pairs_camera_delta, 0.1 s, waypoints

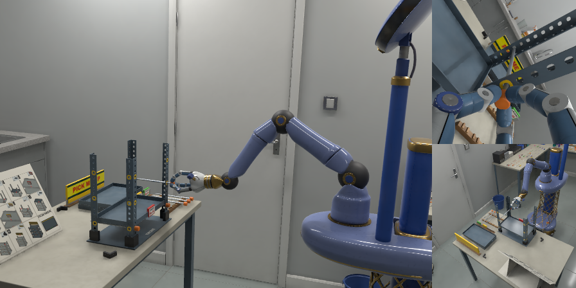R -182 168 1957, -94 7 33, 21 -64 74, 10, tips 0 -12 146, 9 6 145, -14 8 146. Base. Camera 738, 3 -98 -20

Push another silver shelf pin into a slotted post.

position x=-2 y=+0 z=+1 rotation rx=+0.0 ry=+0.1 rz=-0.2 grip=+16 thumb thumb_x=-2 thumb_y=+28 thumb_z=-19 index index_x=-27 index_y=-13 index_z=-20 middle middle_x=+36 middle_y=-24 middle_z=-35 | base forward=+0 left=+0 turn_left=+0.0
